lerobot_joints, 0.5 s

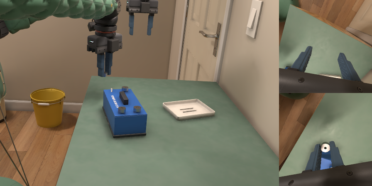R joints -50 129 64 127 113 -81 -67, 587 -195 108, 0 1 -100, 70 71 1, 20. L joints 112 30 -89 101 -69 98 -6, 716 19 203, -1 0 -100, 98 20 -1, 60. Torso joints 456. Camera 598 -1126 416, 11 92 -38, 99 -9 7
{"right_j1.pos": -49.8, "right_j2.pos": 128.9, "right_j3.pos": 64.2, "right_j4.pos": 126.7, "right_j5.pos": 113.2, "right_j6.pos": -81.1, "right_j7.pos": -67.4, "right_grip.pos": 18, "left_j1.pos": 111.8, "left_j2.pos": 29.8, "left_j3.pos": -89.3, "left_j4.pos": 100.5, "left_j5.pos": -69.3, "left_j6.pos": 97.7, "left_j7.pos": -6.4, "left_grip.pos": 55, "t1.pos": 456.3}

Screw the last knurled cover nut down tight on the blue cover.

{"right_j1.pos": -47.5, "right_j2.pos": 127.7, "right_j3.pos": 62.9, "right_j4.pos": 125.4, "right_j5.pos": 114.8, "right_j6.pos": -82.3, "right_j7.pos": -91.6, "right_grip.pos": 13, "left_j1.pos": 111.9, "left_j2.pos": 29.8, "left_j3.pos": -89.2, "left_j4.pos": 100.4, "left_j5.pos": -69.3, "left_j6.pos": 97.7, "left_j7.pos": -6.5, "left_grip.pos": 55, "t1.pos": 454.6}
